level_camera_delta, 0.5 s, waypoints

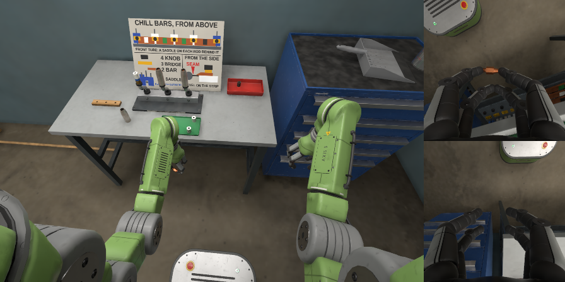R 324 622 342, 0 100 0, -100 0 8, 40, tips 18 -28 147, 18 28 147, -18 28 146, -18 -28 146. L -155 752 397, 0 100 0, -86 0 51, 25, tips 18 14 146, 18 -27 146, -18 -4 146, -18 6 146. Base. Head 5 55. Camera 1505, 0 82 57, 100 0 0

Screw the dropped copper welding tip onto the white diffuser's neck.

R500500500t500500500i500500500m500500500r500500500 L488414522499567499486t500490495i500517495m500516492r500486493 B500500500 E500500
